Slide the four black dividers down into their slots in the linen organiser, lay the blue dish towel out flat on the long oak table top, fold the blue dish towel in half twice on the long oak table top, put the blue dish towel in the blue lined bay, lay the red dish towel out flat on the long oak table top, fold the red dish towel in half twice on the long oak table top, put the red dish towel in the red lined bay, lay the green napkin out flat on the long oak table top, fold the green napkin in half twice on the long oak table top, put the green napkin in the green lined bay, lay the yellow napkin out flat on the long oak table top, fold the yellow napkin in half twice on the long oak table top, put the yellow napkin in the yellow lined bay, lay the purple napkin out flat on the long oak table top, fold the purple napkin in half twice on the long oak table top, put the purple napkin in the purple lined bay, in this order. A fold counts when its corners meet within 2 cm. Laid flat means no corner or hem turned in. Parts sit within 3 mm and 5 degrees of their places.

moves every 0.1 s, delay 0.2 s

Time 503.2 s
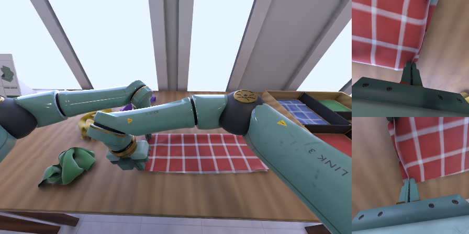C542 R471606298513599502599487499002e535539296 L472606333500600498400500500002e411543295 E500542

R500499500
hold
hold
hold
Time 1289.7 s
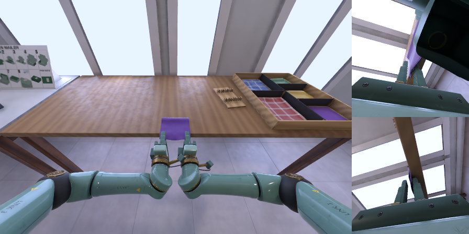C542 R515610342499503600495600497015e585594275 L488610341500504600505600496015e417592276 E500542

hold
L500500499
hold
R500500499 L500499499
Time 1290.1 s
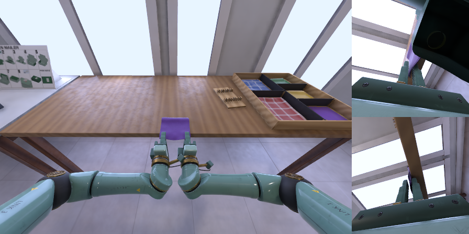C542 R515610341499503600495600497011e585594275 L488610341500504600505600496011e418592276 E500542

R500500498 L500499499
R500500498 L500500498
R500500498 L500501497
R500500498
R500500498 L501500498
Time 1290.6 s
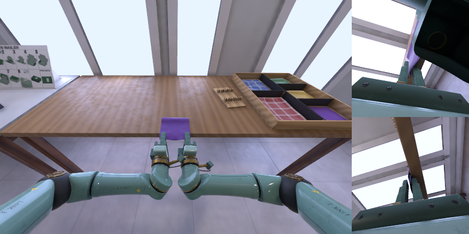C542 R515610341499503600495600497011e585594275 L488610341500504600505600496011e417593276 E500542

hold
R500500499
hold
hold
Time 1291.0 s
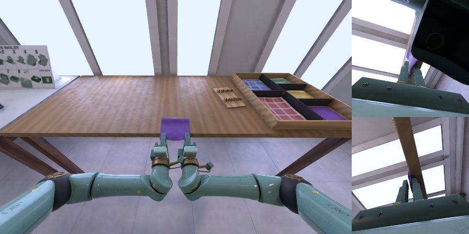C542 R515611340499503600495600497011e586595274 L488610340500504600505600496011e418593276 E500542

hold
R500499500501500500489 L500499500500500500489
hold
R500500499
hold
L500500499
